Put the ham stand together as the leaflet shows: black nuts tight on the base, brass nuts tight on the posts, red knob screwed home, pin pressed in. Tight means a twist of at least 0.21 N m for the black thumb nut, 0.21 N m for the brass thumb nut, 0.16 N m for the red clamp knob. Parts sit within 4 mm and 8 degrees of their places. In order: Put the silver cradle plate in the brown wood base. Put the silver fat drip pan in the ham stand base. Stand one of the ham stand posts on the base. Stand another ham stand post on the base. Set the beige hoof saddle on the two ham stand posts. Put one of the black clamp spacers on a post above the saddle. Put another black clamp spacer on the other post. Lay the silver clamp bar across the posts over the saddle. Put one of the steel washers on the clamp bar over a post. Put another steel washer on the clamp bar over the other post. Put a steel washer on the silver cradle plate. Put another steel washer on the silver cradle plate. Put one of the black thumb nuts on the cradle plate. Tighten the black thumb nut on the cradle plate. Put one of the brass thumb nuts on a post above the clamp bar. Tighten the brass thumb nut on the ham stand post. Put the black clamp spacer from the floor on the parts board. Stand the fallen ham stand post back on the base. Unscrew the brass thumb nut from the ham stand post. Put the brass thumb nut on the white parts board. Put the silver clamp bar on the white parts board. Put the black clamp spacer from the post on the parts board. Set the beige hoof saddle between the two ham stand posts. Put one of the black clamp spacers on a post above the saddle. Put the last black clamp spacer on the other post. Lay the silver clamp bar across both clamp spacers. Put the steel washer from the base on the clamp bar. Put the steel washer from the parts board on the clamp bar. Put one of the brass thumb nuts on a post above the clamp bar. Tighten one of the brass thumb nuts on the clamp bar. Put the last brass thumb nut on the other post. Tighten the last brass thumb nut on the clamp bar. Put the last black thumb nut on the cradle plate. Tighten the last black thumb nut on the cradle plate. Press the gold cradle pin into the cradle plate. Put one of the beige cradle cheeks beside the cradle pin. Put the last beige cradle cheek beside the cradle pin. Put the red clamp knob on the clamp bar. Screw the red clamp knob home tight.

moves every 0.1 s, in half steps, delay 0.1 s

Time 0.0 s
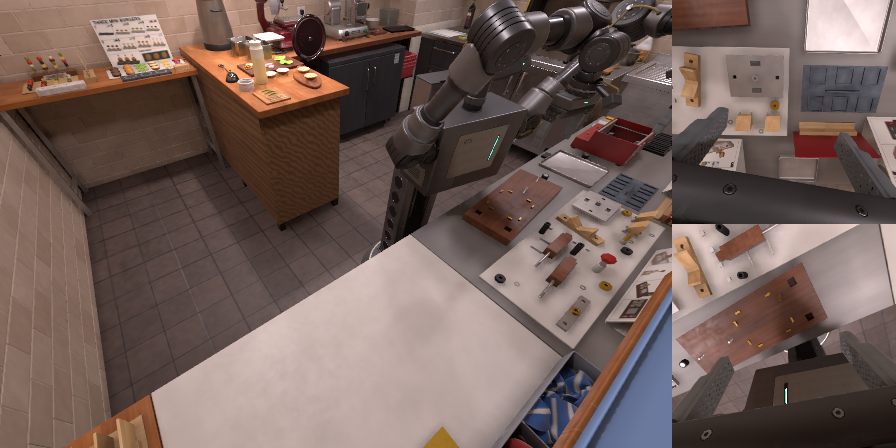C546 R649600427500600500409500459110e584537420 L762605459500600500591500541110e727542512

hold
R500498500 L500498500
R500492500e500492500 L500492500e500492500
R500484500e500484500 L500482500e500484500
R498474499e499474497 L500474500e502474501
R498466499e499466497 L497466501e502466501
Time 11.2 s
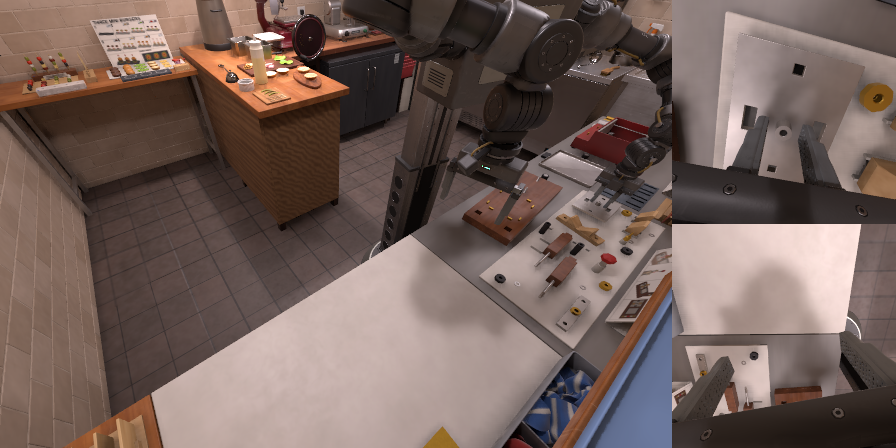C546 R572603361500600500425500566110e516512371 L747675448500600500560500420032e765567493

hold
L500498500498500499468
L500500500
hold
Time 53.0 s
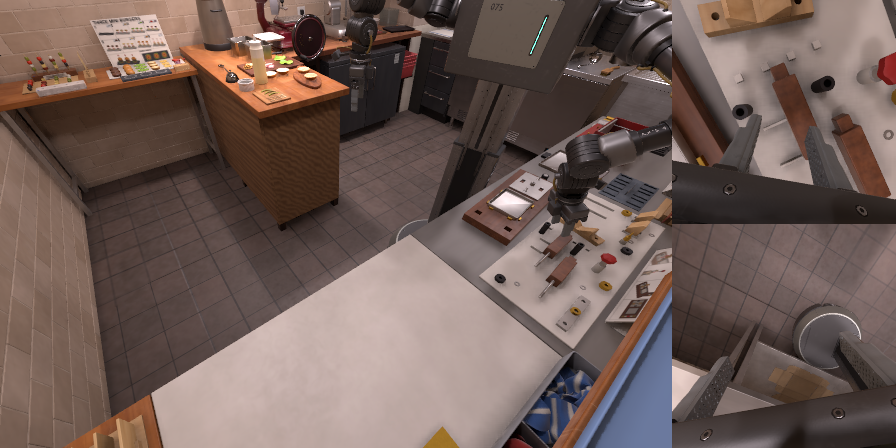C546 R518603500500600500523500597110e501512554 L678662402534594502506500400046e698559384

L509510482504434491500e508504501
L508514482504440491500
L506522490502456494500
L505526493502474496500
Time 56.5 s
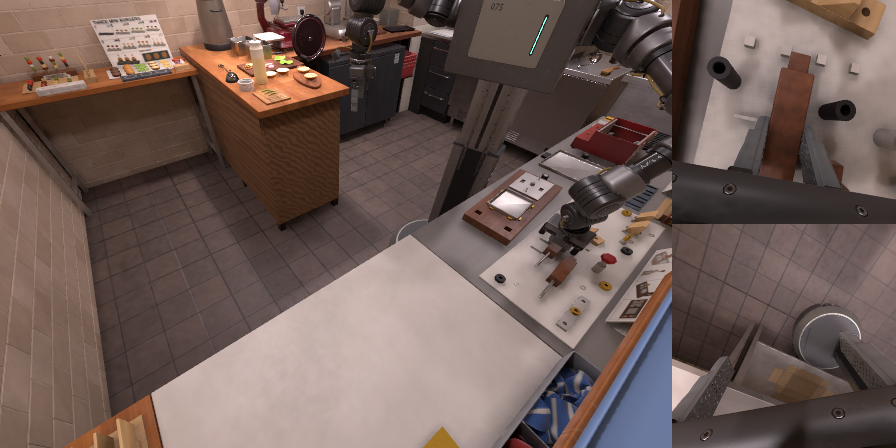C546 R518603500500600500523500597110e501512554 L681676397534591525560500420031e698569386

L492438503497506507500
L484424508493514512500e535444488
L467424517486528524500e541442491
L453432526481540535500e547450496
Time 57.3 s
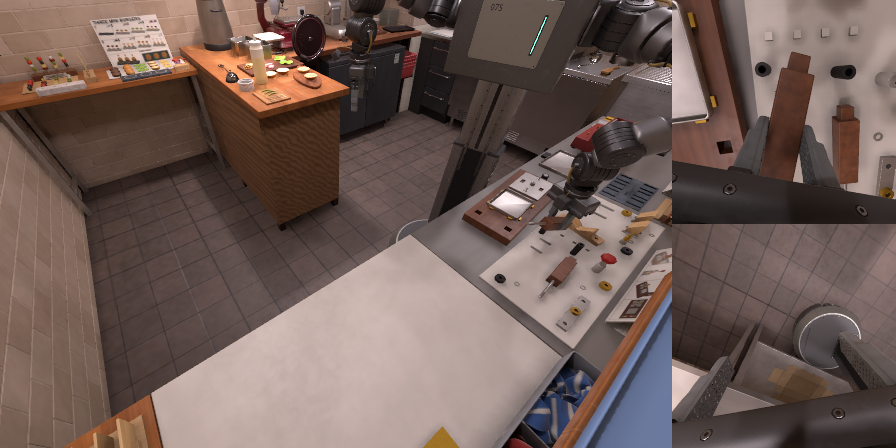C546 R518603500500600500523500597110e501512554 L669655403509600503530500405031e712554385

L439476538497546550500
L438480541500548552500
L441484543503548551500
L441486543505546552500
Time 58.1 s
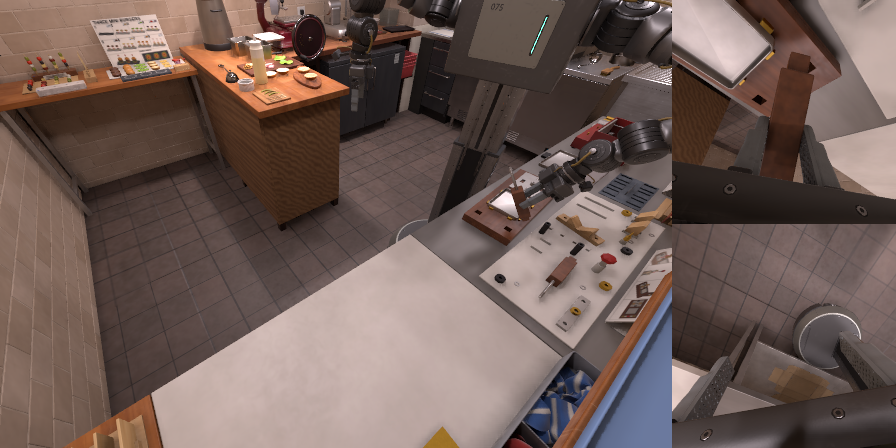C546 R518603500500600500523500597110e501512554 L645647419449584518467501406031e734559393

L445498549525548545500
L449502550530548543500
L454508548530544538500
L458512543530540532500
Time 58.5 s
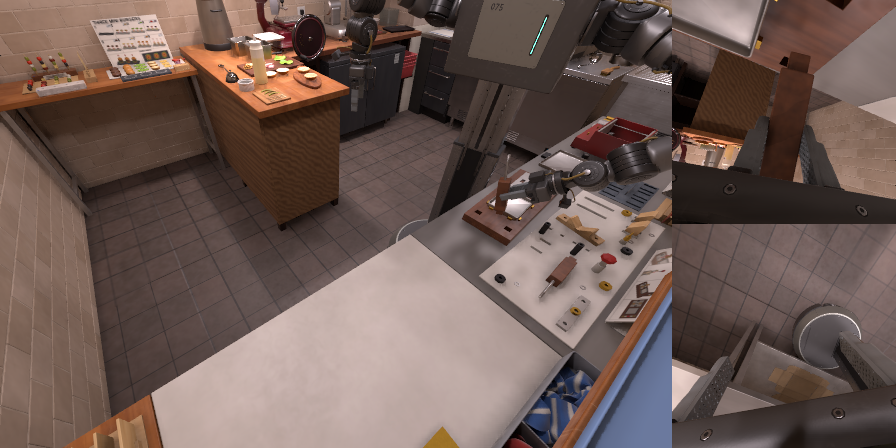C546 R518603500500600500523500597110e501512554 L635647429438561549438500421031e729566392

L473520530521528522500
L487524516513514512500
L498520506
L501508503
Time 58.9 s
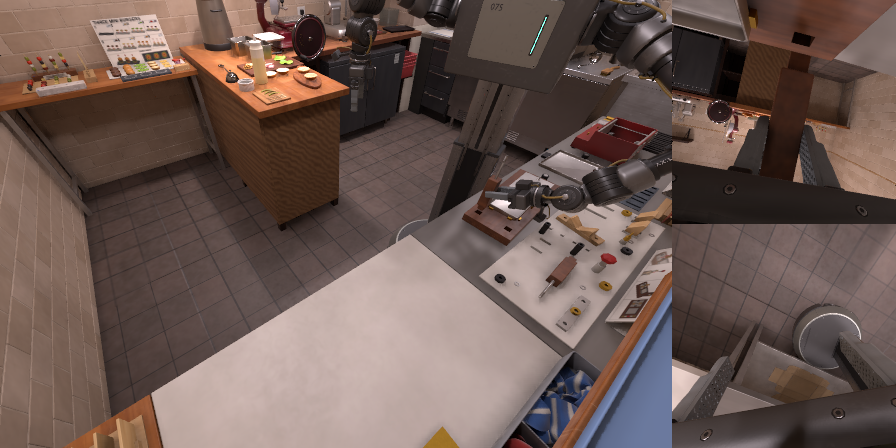C546 R518603500500600500523500597110e501512554 L628650435441542569424500435031e718575392

hold
hold
hold
L498500499500502500500
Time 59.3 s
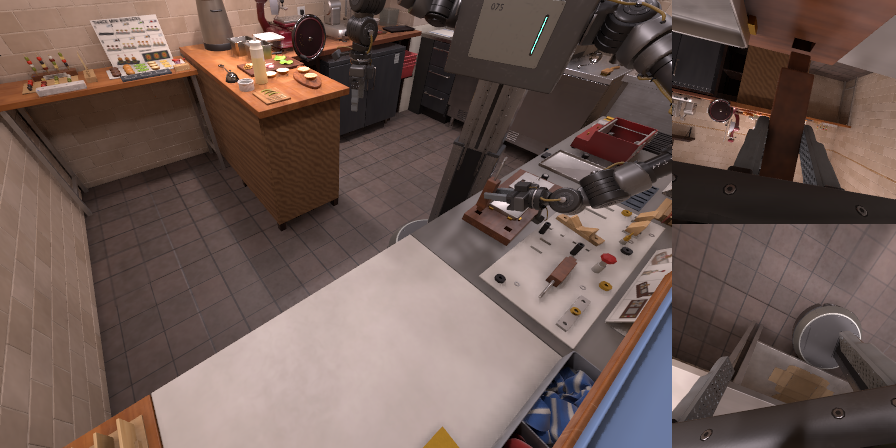C546 R518603500500600500523500597110e501512554 L629651435441542569424500435031e717576392

hold
L501506498501502498500
L502510496499500497500
L502512496
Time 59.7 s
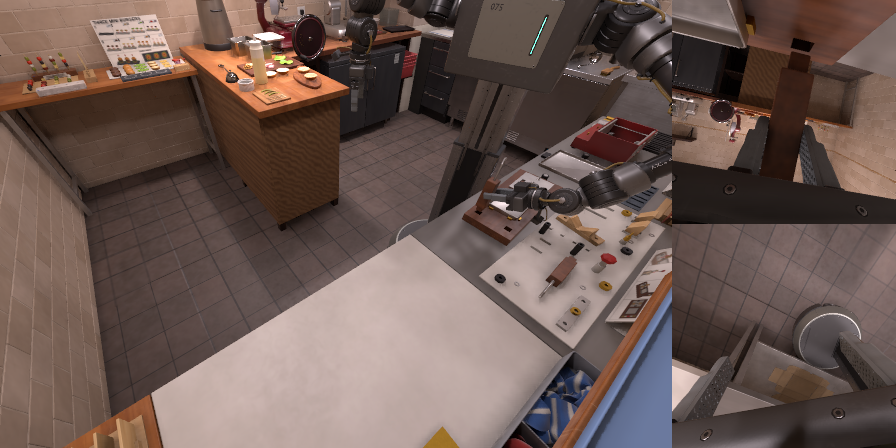C546 R518603500500600500523500597110e501512554 L628652435442542570423500436031e716576392

L501510498
L500506500
hold
hold
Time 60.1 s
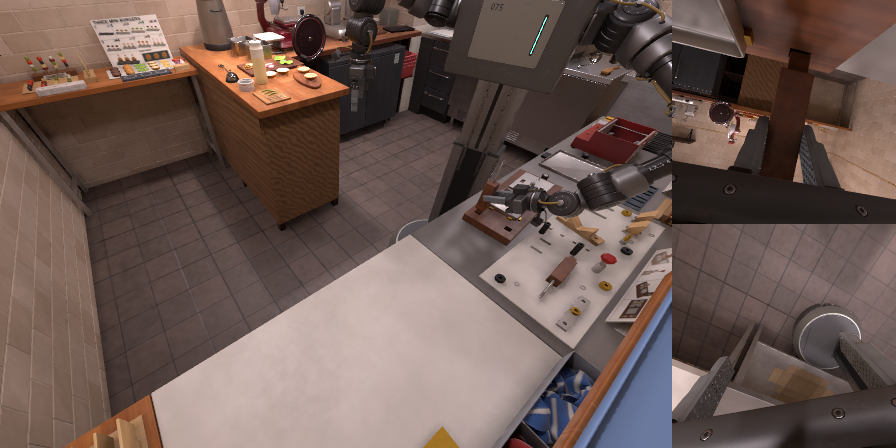C546 R518603500500600500523500597110e501512554 L628654434442543569423500436031e716577392

L502500501
L502502501
L502504501
L502506501
L502506501
L500510500
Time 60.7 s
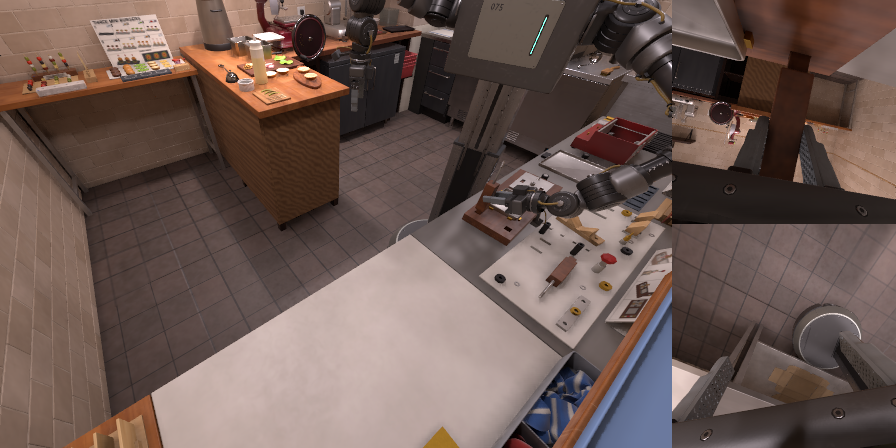C546 R518603500500600500523500597110e501512554 L629655435442543569423500436031e716577392

L500500500500500500500
hold
hold
hold
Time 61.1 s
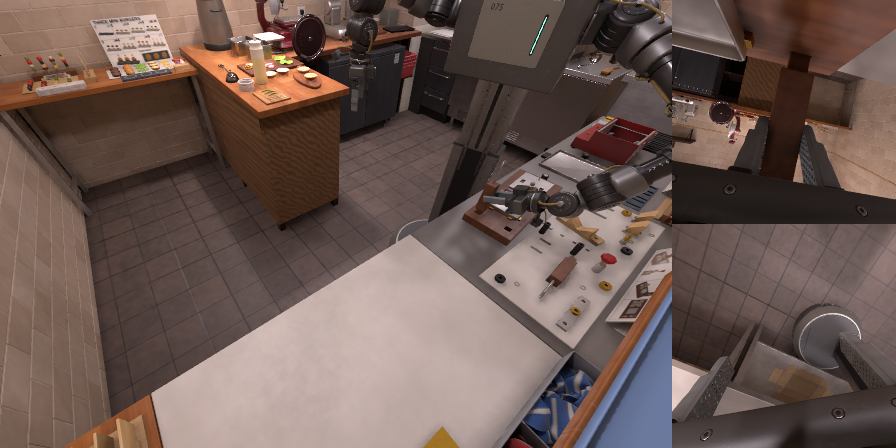C546 R518603500500600500523500597110e501512554 L629655435442543569423500436031e716577392

hold
hold
L500502500
L500504500
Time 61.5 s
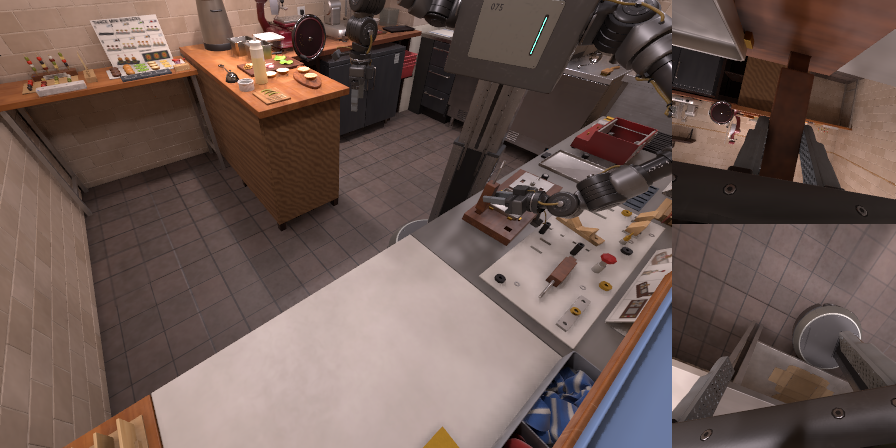C546 R518603500500600500523500597110e501512554 L629655434442542570423500436031e716577392

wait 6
L497504501
L499504502
L501502503
L504502502
L503502499
L501504498
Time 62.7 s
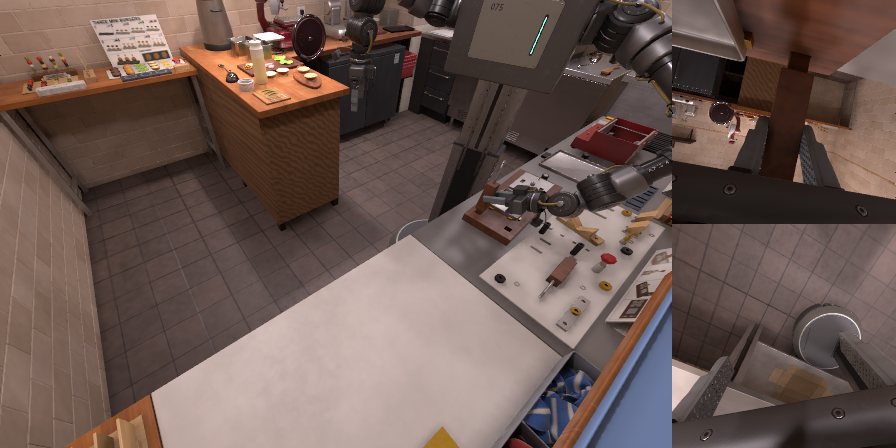C546 R518603500500600500523500597110e501512554 L629655435442543569423500436031e716577392

hold
L501504498
L500502496
L499504497
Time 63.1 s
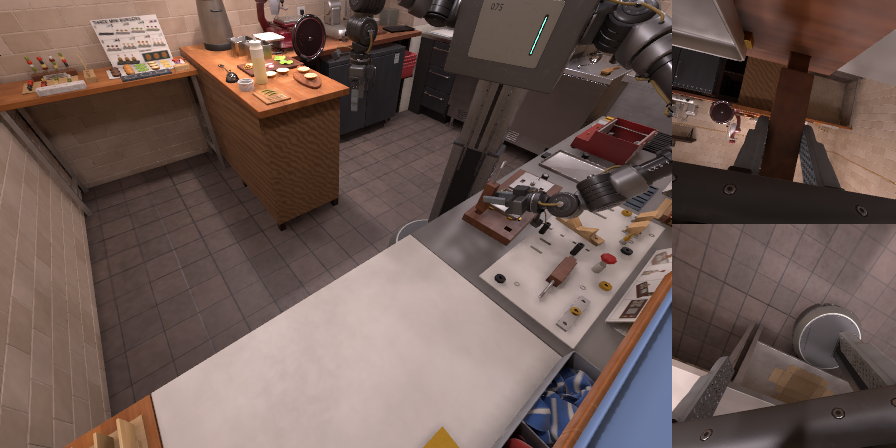C546 R518603500500600500523500597110e501512554 L629655434442542570423500436031e716577392

L496504498
hold
L497504501
L497502503
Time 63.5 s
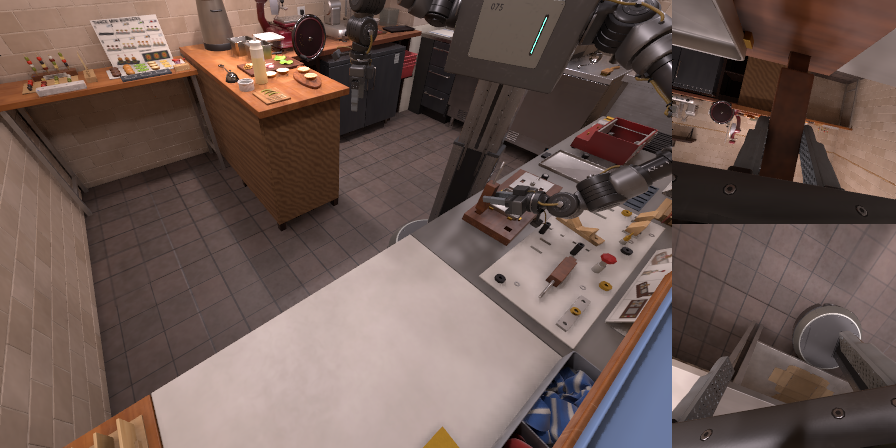C546 R518603500500600500523500597110e501512554 L629655434442542570423500436031e715577392

hold
L498502504
L500502504
L502502505
